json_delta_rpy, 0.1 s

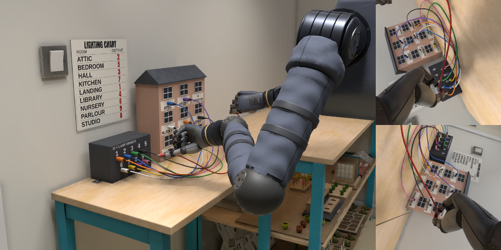R 538 -244 930, 82 -44 -37, 50 86 9, 0, tips 15 36 124, 16 58 126, 7 45 63, -10 43 56, -22 42 51. L 516 184 877, 74 57 -37, -60 80 4, 0, tips 16 -37 124, 16 -58 125, 7 -45 63, -10 -43 56, -22 -42 51. Base. Camera -183 1057 1199, 57 -79 -21, -81 -58 -1

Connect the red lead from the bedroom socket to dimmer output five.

{"right": {"position": {"x": 8.2, "y": 1.5, "z": 6.3}, "rotation": {"roll": 0.4, "pitch": -0.2, "yaw": 2.8}, "thumb": {"thumb_x": 0.1, "thumb_y": -1.3, "thumb_z": 0.5}, "index": {"index_x": -0.1, "index_y": 0.8, "index_z": 1.0}}, "left": {"position": {"x": 8.7, "y": -7.8, "z": 1.4}, "rotation": {"roll": 0.3, "pitch": 0.1, "yaw": -3.1}}}
